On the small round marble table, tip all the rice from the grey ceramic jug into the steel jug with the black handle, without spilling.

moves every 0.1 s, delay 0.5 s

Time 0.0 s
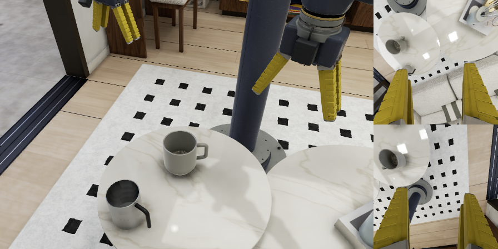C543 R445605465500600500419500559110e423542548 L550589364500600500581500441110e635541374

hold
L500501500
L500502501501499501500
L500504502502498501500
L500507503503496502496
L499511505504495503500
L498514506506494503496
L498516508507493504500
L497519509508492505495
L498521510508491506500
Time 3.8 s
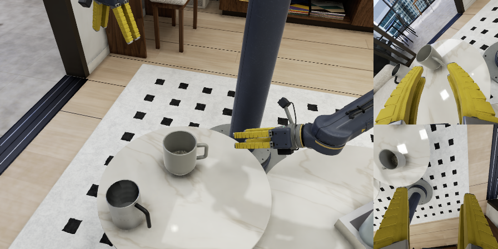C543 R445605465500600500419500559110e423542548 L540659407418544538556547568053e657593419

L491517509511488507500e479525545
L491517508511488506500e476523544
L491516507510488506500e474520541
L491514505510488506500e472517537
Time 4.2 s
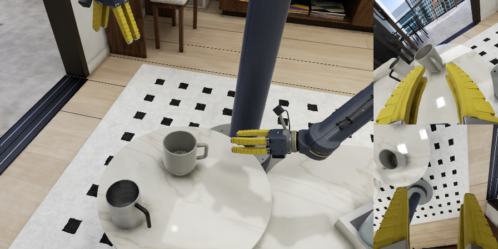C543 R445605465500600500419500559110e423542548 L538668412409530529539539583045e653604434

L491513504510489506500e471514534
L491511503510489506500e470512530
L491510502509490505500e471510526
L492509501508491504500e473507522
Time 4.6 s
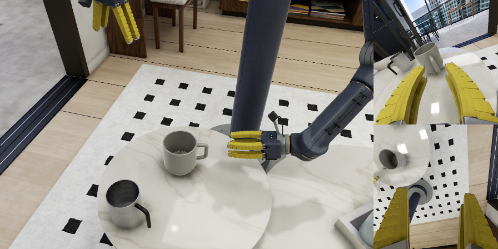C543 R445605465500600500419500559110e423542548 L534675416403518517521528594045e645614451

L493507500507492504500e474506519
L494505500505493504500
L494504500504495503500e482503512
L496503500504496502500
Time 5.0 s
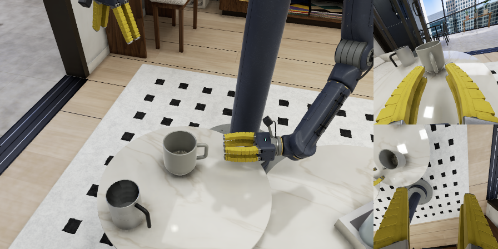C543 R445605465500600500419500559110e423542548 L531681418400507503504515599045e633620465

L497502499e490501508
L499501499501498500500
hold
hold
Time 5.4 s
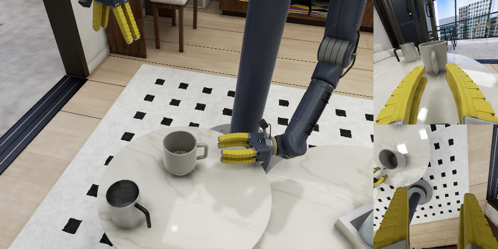C543 R445605465500600500419500559110e423542548 L528684418400501492492504600045e623623473

hold
L499500499500500500540
L498500499500500500540
L496499499500500500540
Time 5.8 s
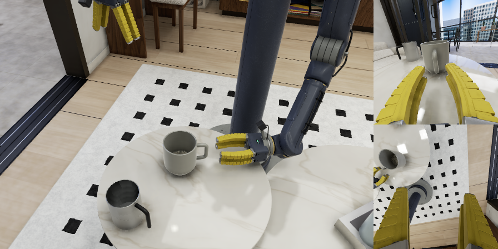C543 R445605465500600500419500559110e423542548 L527685418401500488488500599045e618623476

L493499500500500500540
L491499499500500500540
L489500498
L488500498
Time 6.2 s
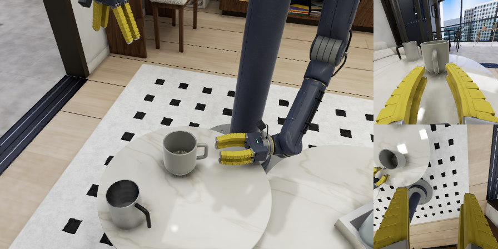C543 R445605465500600500419500559110e423542548 L526685418401500488488500599045e618623476

L487500499
L486500498
L485500498
L484499498
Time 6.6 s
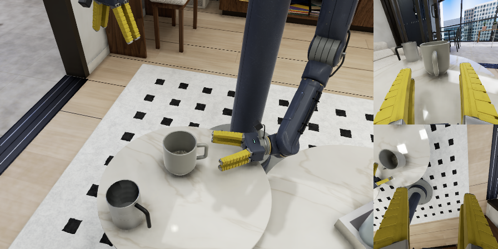C543 R445605465500600500419500559110e423542548 L523684418401500488488500599105e617623476

L483499498
L483500497
L483500498
L483499498
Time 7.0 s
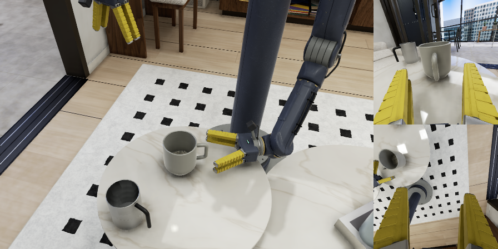C543 R445605465500600500419500559110e423542548 L518684417401500488488500599110e613624474

L482500498
L482500498
L483499498
L485500498
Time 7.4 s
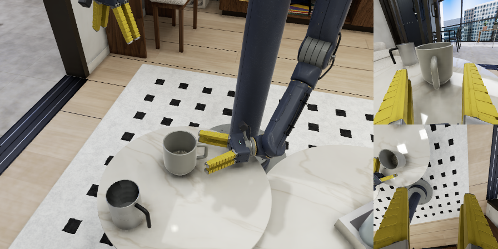C543 R445605465500600500419500559110e423542548 L511684416401500488488500599110e607624473

L486499497
L488500498
L490500499
L491500499
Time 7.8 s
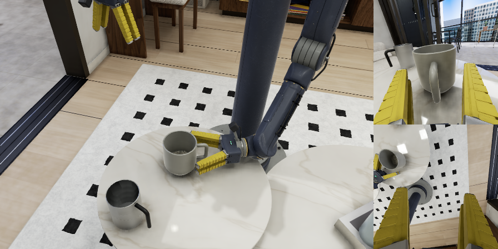C543 R445605465500600500419500559110e423542548 L503684416401500488488500599110e601623470

L493501499
L495500499
L496500499
L498500500
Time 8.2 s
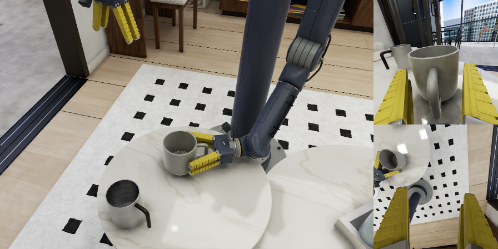C543 R445605465500600500419500559110e423542548 L498684415401500488488500599110e596623469

hold
hold
L500500500500500500460
L500500500500500500460
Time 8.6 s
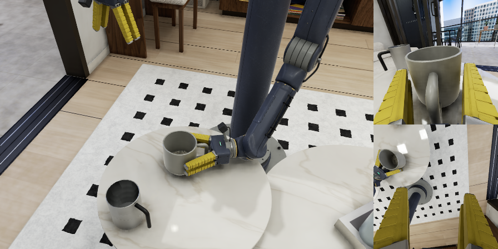C543 R445605465500600500419500559110e423542548 L495684415401500488488500599110e594622467

L500500500500500500460
hold
L500500500500500500460
L500500500500500500490
L500500500500500500490
L500500500500500500490
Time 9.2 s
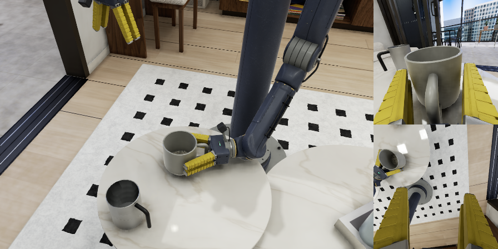C543 R445605465500600500419500559110e423542548 L495684414401500488488500599110e593622467

hold
hold
hold
hold
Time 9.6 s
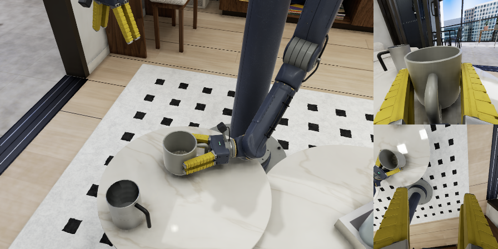C543 R445605465500600500419500559110e423542548 L495684415401500487487500599101e593622467

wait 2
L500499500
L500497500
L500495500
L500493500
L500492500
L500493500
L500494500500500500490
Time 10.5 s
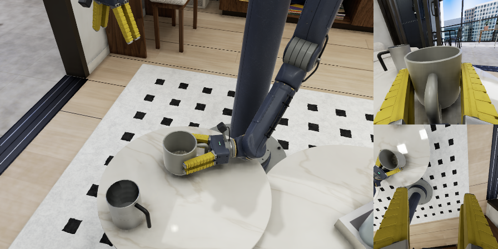C543 R445605465500600500419500559110e423542548 L495684415401500487487500599101e593622467

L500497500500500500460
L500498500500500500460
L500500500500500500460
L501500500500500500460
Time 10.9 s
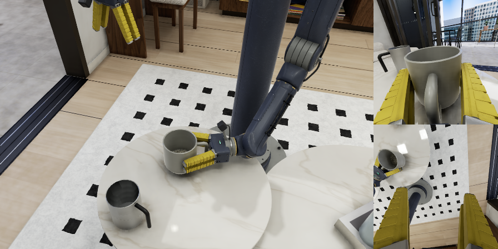C543 R445605465500600500419500559110e423542548 L495682415401500488488500599103e595623469

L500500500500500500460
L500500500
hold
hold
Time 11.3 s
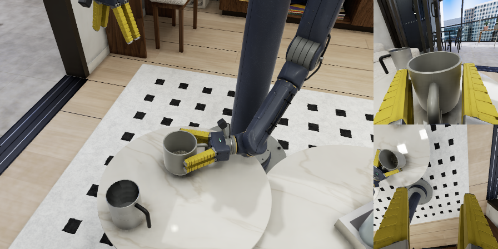C543 R445605465500600500419500559110e423542548 L495680415401500488488500599108e597623470

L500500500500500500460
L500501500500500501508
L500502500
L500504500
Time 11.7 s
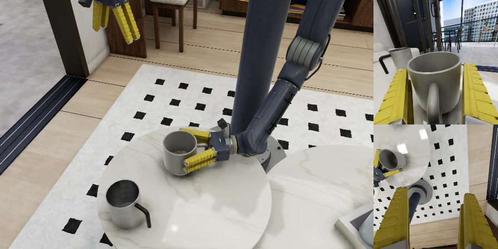C543 R445605465500600500419500559110e423542548 L495680415401500488488500599109e597623470

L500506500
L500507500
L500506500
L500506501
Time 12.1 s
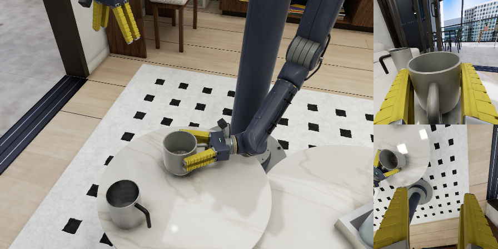C543 R445605465500600500419500559110e423542548 L495680415401500487487500599101e596623470

L499504501
L499503501
hold
hold
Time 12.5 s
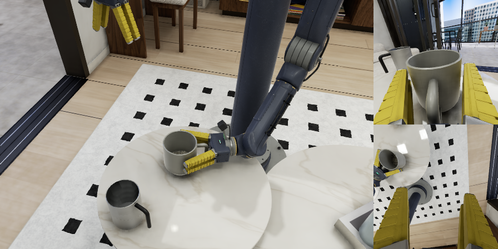C543 R445605465500600500419500559110e423542548 L495682414401499487487500599110e595623469

L500500500500500499460
L500500500500500499460
L501500500500500500460
hold
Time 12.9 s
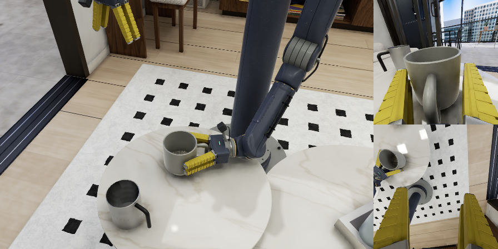C543 R445605465500600500419500559110e423542548 L495684415401499488488500599110e593622467

L500500500500500500460
L499500500500500500490
L499500500500501500490
L499500500500501500490
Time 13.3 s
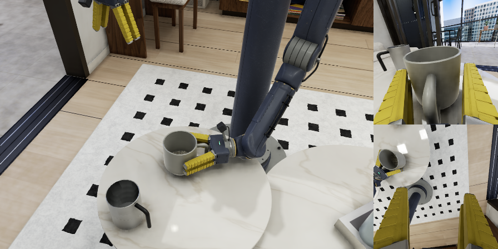C543 R445605465500600500419500559110e423542548 L495684415401500488488500599110e593622468

hold
hold
hold
hold
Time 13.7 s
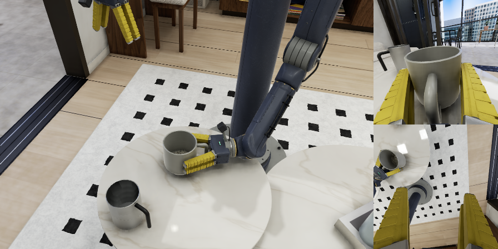C543 R445605465500600500419500559110e423542548 L495684415401500487487500599101e593622468

hold
hold
hold
hold
hold
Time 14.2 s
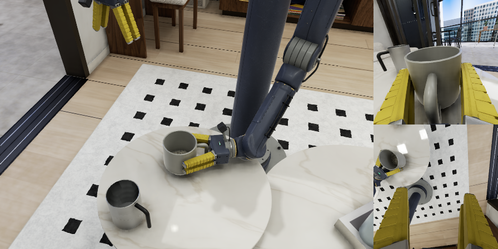C543 R445605465500600500419500559110e423542548 L495684415401500488488500599101e593622467

hold
L500500500
L500499500
L500497500
L500495500
L499493499
L499493499
L500493500
L501494500
L500495500
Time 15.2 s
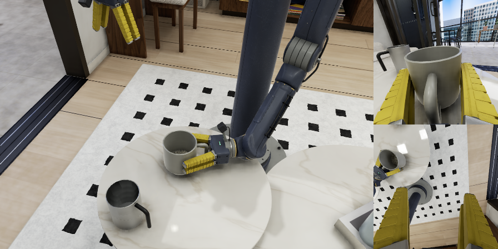C543 R445605465500600500419500559110e423542548 L495684415401500488488500599101e594622467

hold
hold
L500498499
hold
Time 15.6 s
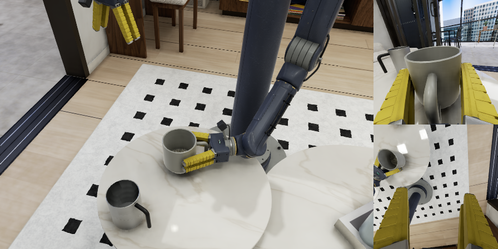C543 R445605465500600500419500559110e423542548 L495681415401500488488500599101e595623469

hold
L500498500
L500497500
L500494500
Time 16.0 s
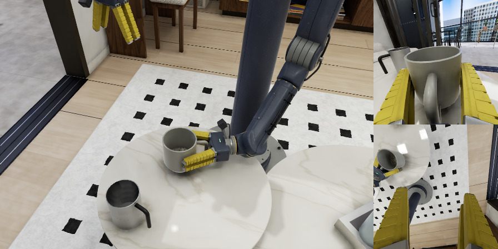C543 R445605465500600500419500559110e423542548 L495681415401500488488500599101e596623470

L500491500
L500488499
L500486499
L500485497500501501500
L499483495
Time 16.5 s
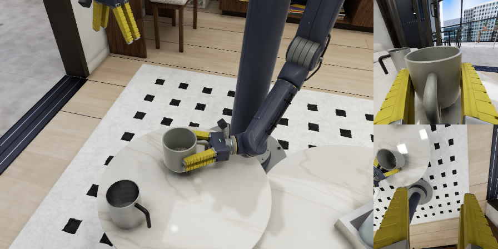C543 R445605465500600500419500559110e423542548 L495680415401500488488500599101e597623470

L499482492
L499482492500501500500
L500481490
L501481488499501499500
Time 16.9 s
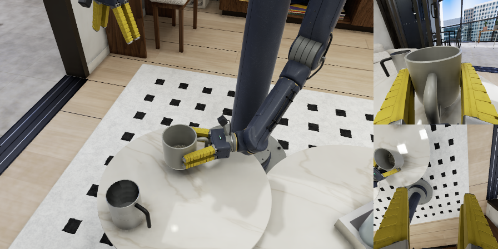C543 R445605465500600500419500559110e423542548 L494676414401500488488500599101e600623472

L501481485498501498500
L500483483497501497500
L500484482496501497500
L500485481496501496500
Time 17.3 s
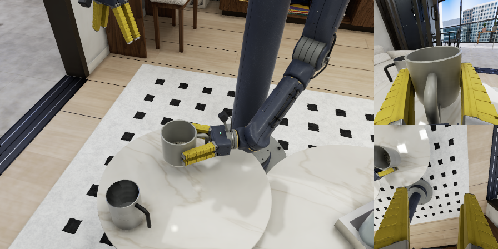C543 R445605465500600500419500559110e423542548 L494669412401500489489500599101e603623471

L500485479496501496500
L499485479496501495500
L499487478496501495500
L499488476495501495500
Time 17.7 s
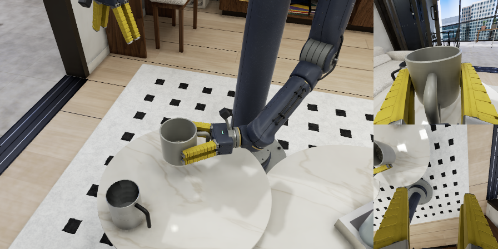C543 R445605465500600500419500559110e423542548 L494662406400503491491503600101e608623466

L499490476495501494500
L498491476495501494500
L497492475494501494500
L496493474494501493500
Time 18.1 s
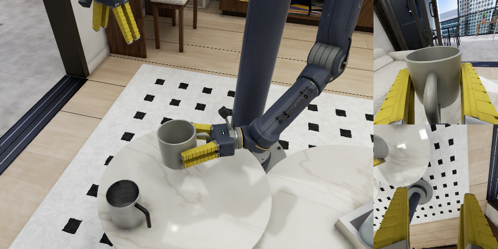C543 R445605465500600500419500559110e423542548 L494656398401509492493509599101e612622458

L495494475494501492500
L495495474494501493500
L495497476493501493500
L494497476493501492490
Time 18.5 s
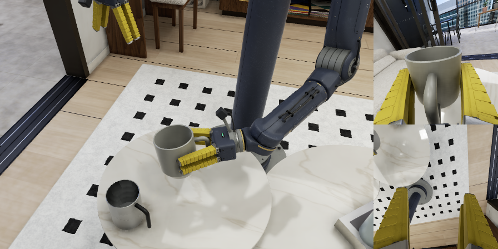C543 R445605465500600500419500559110e423542548 L493652388402516493495516599101e614619446

L492497477492501492490
L492498477492501492490
L491500479492501492500
L490501478492500492500
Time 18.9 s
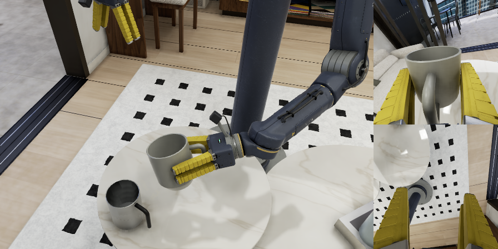C543 R445605465500600500419500559110e423542548 L490650377404525493499525597100e613615435

L489501480492501491500
L488502481492501491500
L488503484492501492500
L487503488492500492500
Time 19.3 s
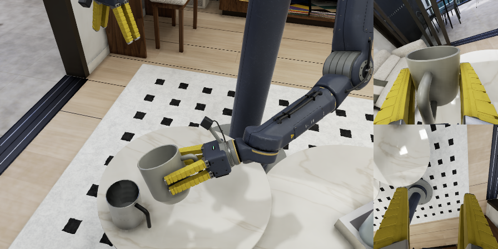C543 R445605465500600500419500559110e423542548 L487650368407535491504536593098e609610425

L488503490493500492500
L487503491493501493500
L488503492494501494500
L489502494494500494500
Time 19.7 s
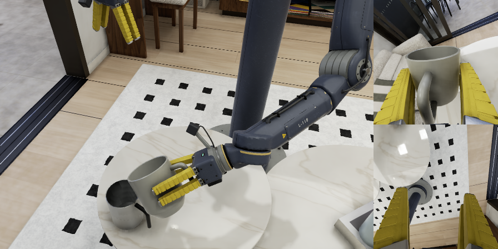C543 R445605465500600500419500559110e423542548 L482651359411545488511545589098e602606417

L491502496495500495500
L493501498496500497500
L495501499498500498500
L497501499498500498500
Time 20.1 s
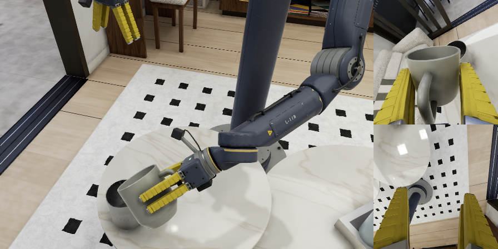C543 R445605464500600500419500559110e423542548 L477653354416552484517553583098e594602414

hold
hold
hold
hold
